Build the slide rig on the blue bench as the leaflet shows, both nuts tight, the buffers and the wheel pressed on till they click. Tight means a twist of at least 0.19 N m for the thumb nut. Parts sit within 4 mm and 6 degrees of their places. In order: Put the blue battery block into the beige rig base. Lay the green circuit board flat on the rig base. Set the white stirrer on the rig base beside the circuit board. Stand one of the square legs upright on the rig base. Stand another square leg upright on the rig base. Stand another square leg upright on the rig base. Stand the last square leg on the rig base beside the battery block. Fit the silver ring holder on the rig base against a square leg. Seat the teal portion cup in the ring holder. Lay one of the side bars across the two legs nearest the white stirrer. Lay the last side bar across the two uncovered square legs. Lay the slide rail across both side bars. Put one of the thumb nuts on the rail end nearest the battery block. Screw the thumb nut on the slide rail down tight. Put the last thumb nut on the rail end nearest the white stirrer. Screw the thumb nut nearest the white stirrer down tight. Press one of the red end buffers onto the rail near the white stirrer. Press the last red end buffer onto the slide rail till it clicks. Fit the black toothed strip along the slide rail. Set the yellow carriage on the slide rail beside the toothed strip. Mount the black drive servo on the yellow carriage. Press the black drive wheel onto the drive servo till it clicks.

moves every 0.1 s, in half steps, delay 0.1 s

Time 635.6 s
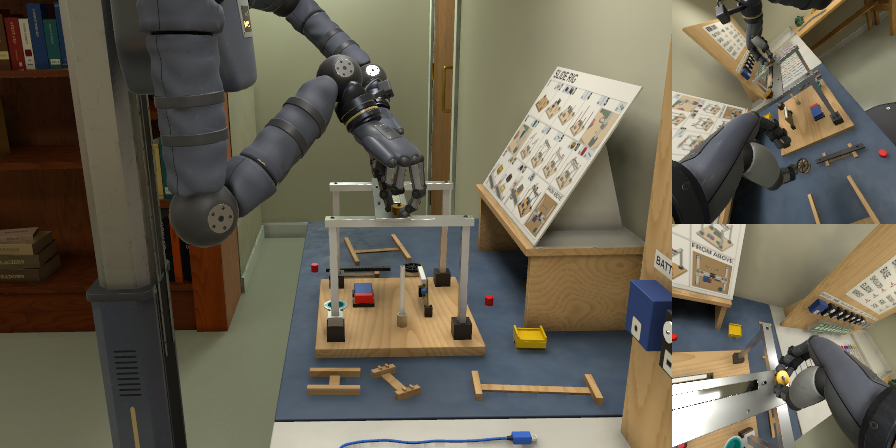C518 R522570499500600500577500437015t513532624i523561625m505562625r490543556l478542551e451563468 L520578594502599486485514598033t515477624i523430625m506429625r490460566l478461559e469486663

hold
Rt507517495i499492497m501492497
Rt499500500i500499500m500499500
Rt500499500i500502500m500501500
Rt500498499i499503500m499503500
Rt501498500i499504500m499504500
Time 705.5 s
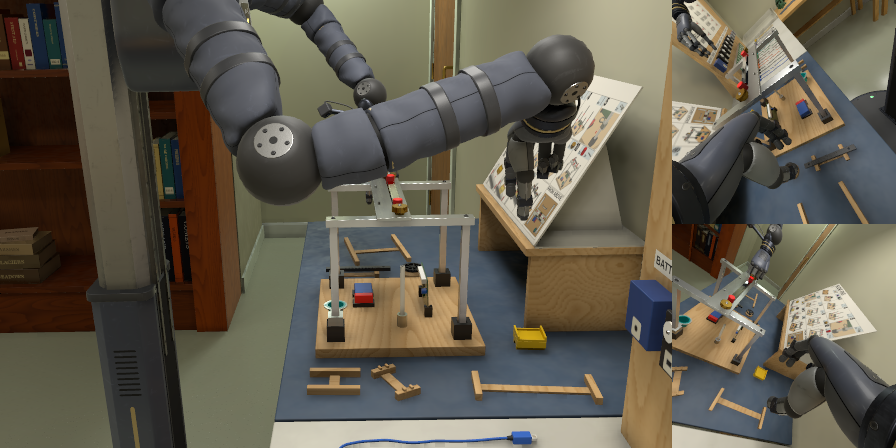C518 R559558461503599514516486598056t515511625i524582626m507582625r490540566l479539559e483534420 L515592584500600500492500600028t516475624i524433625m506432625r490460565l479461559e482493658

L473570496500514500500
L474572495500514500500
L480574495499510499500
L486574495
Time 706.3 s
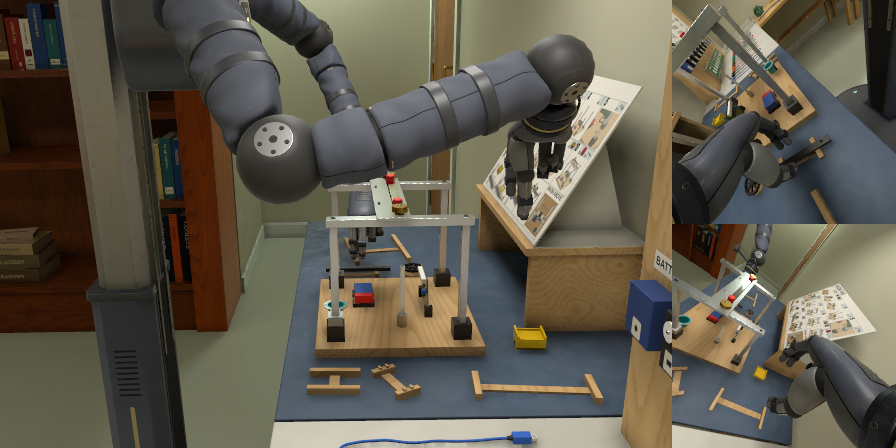C518 R559558461503599514516486598056t515511625i524582626m507582625r490540566l479539559e483534420 L508620581500600500502500600028t516475624i524433625m506431625r490460566l479461560e486512649

L497512497
hold
hold
L500504500t499499500m500501500
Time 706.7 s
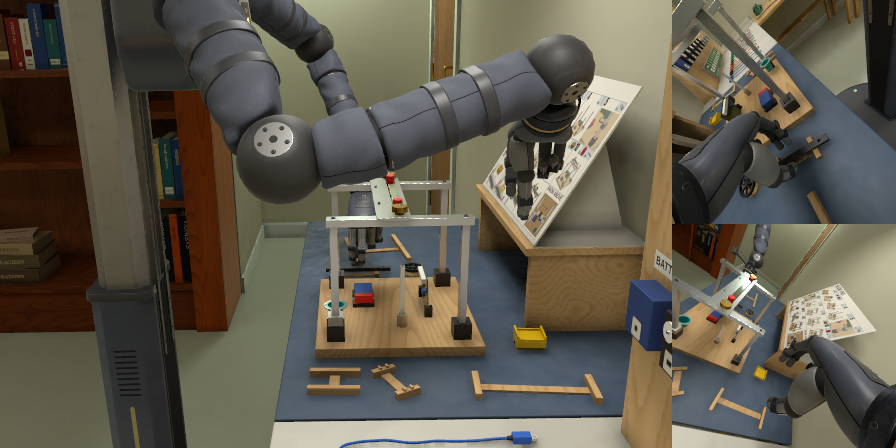C518 R559558461503599514516486598056t515511625i524582626m507582625r490540566l479539559e483534420 L508622581500600500502500600028t516475624i524433625m506431625r490460566l479461560e486513649

L500510500m500499500
L503514500t500497500i500502500m500501500r500500499l500500499
L503516500t500498500m500502500r500499500l501500500
L500516500t500497500m500502500r500500499l500500499
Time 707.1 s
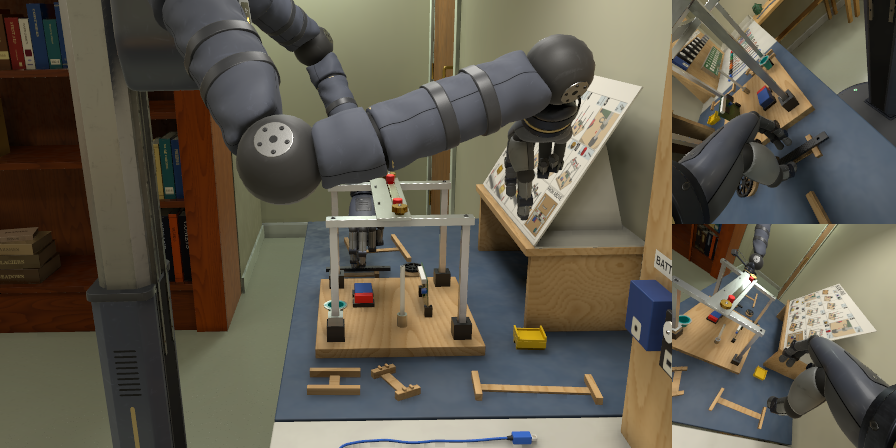C518 R559558461503599514516486598056t515511625i524582626m507582625r490540566l479539559e483534420 L508625581500600500502500600024t515472624i524434625m506432625r490460566l479461559e486516647

L500514500t500499500m500502500r500500501l500500501
L500510500t500501500
L500506500t500501500
hold
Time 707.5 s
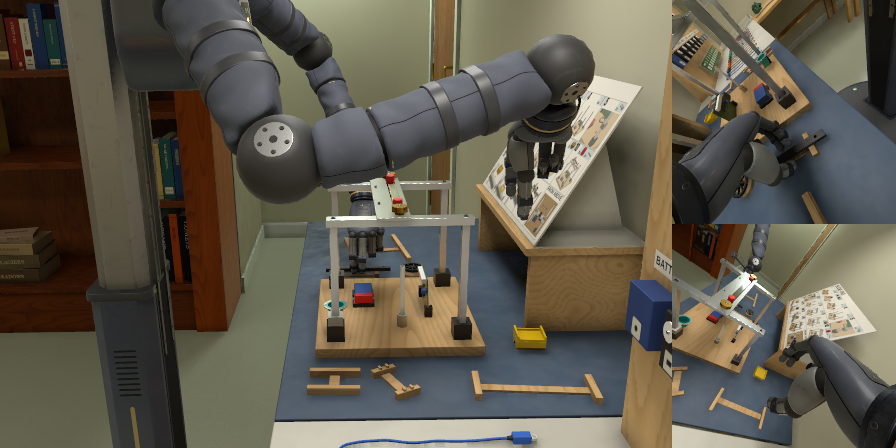C518 R559558461503599514516486598056t515511625i524582626m507582625r490540566l479539559e483534420 L508627581500600500502500600023t515472624i524434625m506434625r490460566l479461560e485518647

hold
L500500500
Ll500500499
Lt500496500i500504500m500504500
Lt500495500i500505500
Lt500495500i500505500m500505500
Lt500495500i500505500m500505500
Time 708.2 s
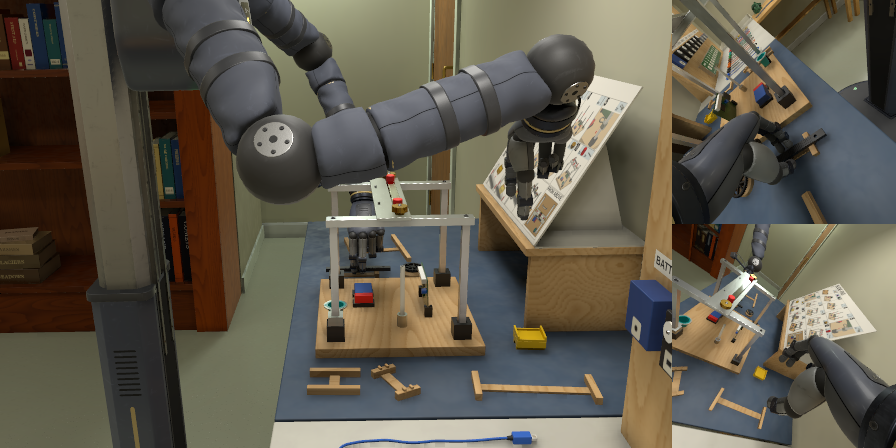C518 R559558461503599514516486598056t515511625i524582626m507582625r490540566l479539559e483534420 L508627581500600500502500600014t515468624i524439626m506439625r490460567l479461559e485518647

Lt500495500i500505500m500505500
Lt500497500i500506500m500505500
Lt500497499i500502499m500501499r500500499
Lt501492497i499503498m500502498r500500498l500500499
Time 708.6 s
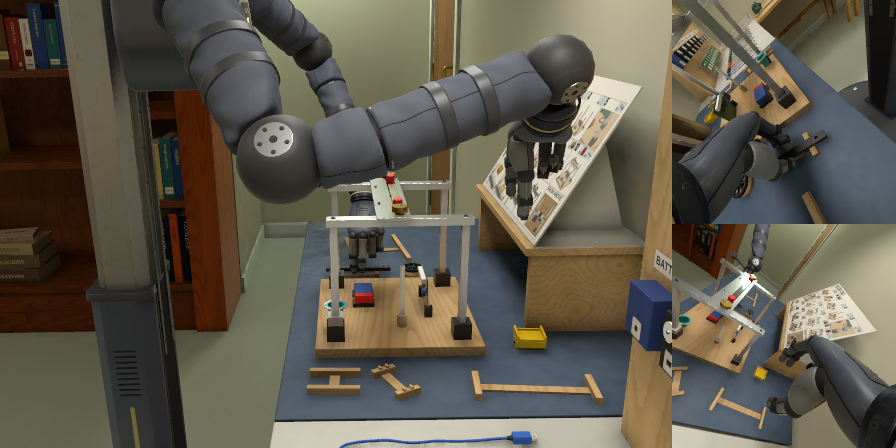C518 R559558461503599514516486598056t515511625i524582626m507582625r490540566l479539559e483534420 L508627581500600500502500600009t515467625i524443626m506442626r490460566l479461559e485518647

Lt501488496i499503498m500503498r500500497l501500497
Li499504498r500500497
Li499506498m500505498r500500497l501499497
Lr500500497
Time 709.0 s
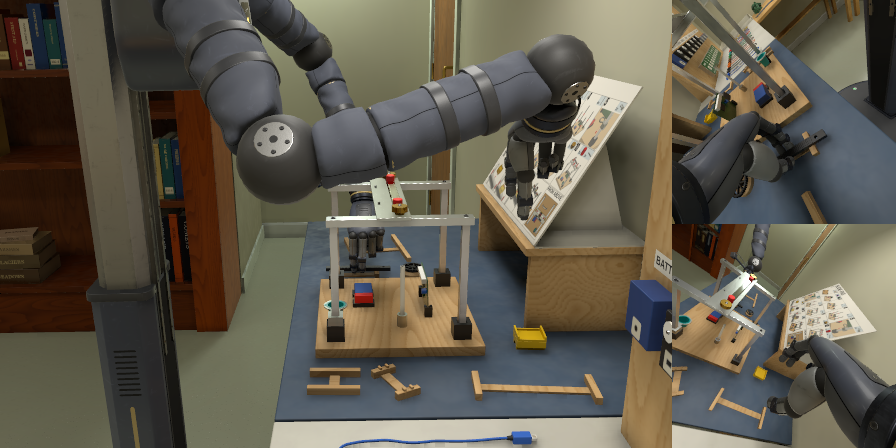C518 R559558461503599514516486598056t515511625i524582626m507582625r490540566l479539559e483534420 L508627581500600500502500600008t515465624i524442625m506441625r490460563l479461557e485518647

Lr500500497l500500498
Lr500500497l500500498
L499496499
L499492499r500499497l500499498
